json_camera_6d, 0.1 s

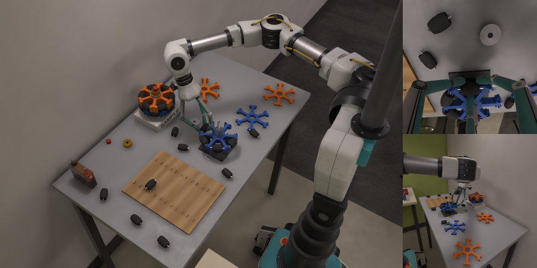R 8 -26 1425, 31 76 57, 90 -43 9, 27, tips 0 -17 199, 17 10 199, -19 13 199. Base. Camera 1931, 0 -65 -76
{"arm": {"position": [0.008, -0.026, 1.425], "rotation": [-0.311, -0.480, 0.820, 0.898, -0.432, 0.088], "gripper": 0.027, "thumb": [0.000, -0.017, 0.199], "index": [0.017, 0.010, 0.199], "middle": [-0.019, 0.013, 0.199]}, "base": [0.000, 0.000, 0.000]}

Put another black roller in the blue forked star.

{"arm": {"position": [0.008, -0.024, 1.427], "rotation": [-0.311, -0.481, 0.820, 0.898, -0.431, 0.088], "gripper": 0.012, "thumb": [0.000, -0.012, 0.198], "index": [0.010, 0.009, 0.197], "middle": [-0.009, 0.006, 0.196]}, "base": [0.000, 0.000, 0.000]}
